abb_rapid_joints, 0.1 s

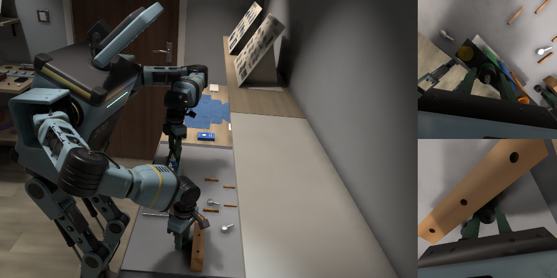R joints 120 47 -121 97 -89 63 64, 507 -295 26, 0 0 -100, -27 -96 0, 33. L joints 118 21 -90 118 93 -90 -42, 374 36 169, 1 1 -100, 67 -74 0, 47. Torso joints 430. Base. Camera 692 -1065 831, -15 87 -47, 97 21 8
T_ROB_R: MoveAbsJ [120.3,47.3,-121.0,96.8,-88.6,63.2,63.9], vmax, fine, tool0;
T_ROB_R: g_MoveTo 33.3;
T_ROB_L: MoveAbsJ [117.5,21.0,-90.5,117.7,92.8,-89.7,-41.6], vmax, fine, tool0;
T_ROB_L: g_MoveTo 47.0;
Set_torso [429.8];
Set_base [0.0,0.0,0.0];

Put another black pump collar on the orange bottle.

T_ROB_R: MoveAbsJ [119.9,47.2,-121.1,96.6,-88.7,63.0,63.8], vmax, fine, tool0;
T_ROB_R: g_MoveTo 0.1;
T_ROB_L: MoveAbsJ [117.5,21.3,-91.1,117.9,92.5,-88.7,-14.1], vmax, fine, tool0;
Set_torso [431.7];
Set_base [-0.2,-0.1,0.0];
